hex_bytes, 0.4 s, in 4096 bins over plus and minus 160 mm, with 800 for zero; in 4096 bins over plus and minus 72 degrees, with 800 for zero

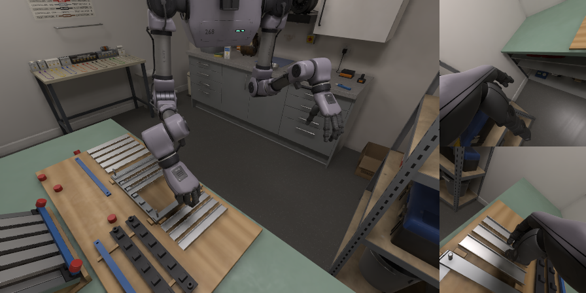R -88 548 452, -1 100 0, 76 1 -65, 11, tips 15 34 125, 22 60 126, 5 60 126, -11 40 66, -27 38 59. L 378 421 680, 0 100 0, -32 0 95, 96, tips 15 12 123, 26 -105 124, 5 -106 125, -16 -106 122, -40 -102 103. Base. Camera 634, 1 60 80, 100 -2 0

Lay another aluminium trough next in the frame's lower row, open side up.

7F4BB28957FF817805E3E800800800800800800800800800800800800800800800800800800800800800000800800800800800800800800800800800800800800800800800800
